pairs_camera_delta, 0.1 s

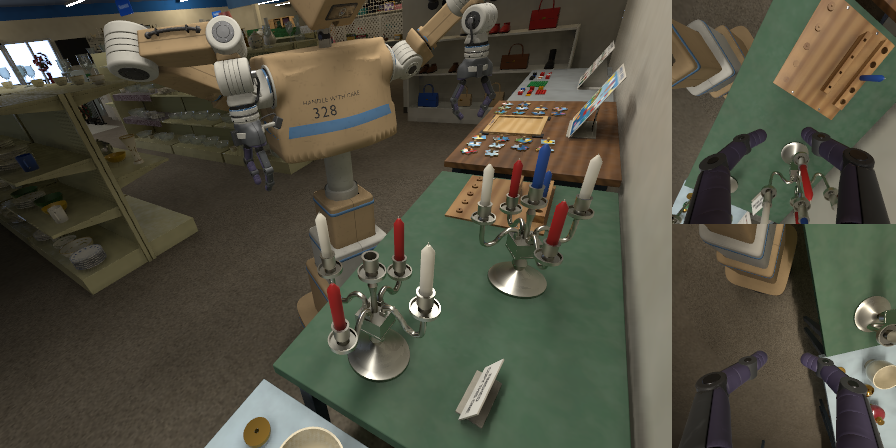R -178 -102 786, 12 84 53, 62 35 -70, 38, tips 0 -28 146, 0 27 147. L 393 -322 945, 12 84 52, 99 -11 -6, 39, tips 0 28 146, 0 -28 146. Base. Camera 637, -12 -84 -53

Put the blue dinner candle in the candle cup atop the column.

R: position x=+0 y=+1 z=-1 rotation rx=+0.1 ry=+0.0 rz=+0.0 thumb thumb_x=+0 thumb_y=+0 thumb_z=+0 index index_x=+0 index_y=+0 index_z=-1 | L: position x=+0 y=+1 z=-1 rotation rx=+0.1 ry=+0.0 rz=+0.0 grip=-1 thumb thumb_x=+0 thumb_y=+0 thumb_z=+0 index index_x=+0 index_y=+0 index_z=+0 | base forward=-8 left=+15 turn_left=+0.0
